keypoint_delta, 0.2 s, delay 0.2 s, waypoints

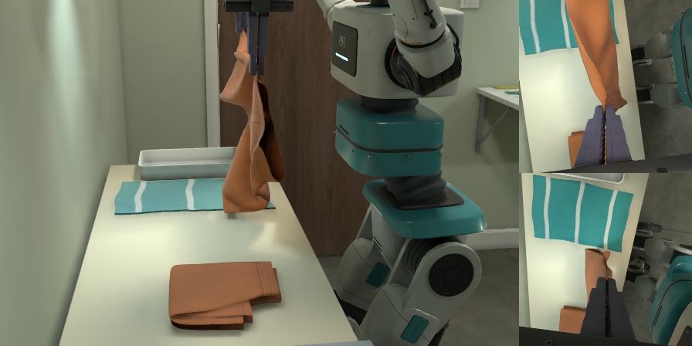R -42 150 1601, 2 98 -17, 99 0 13, 2. L -6 203 1328, -3 99 17, 99 1 14, 4. Base. Camera 1344, 0 30 95, 100 0 0

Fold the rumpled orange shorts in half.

R486529481504501503495501502 L486531480504499504495499503 B500500500
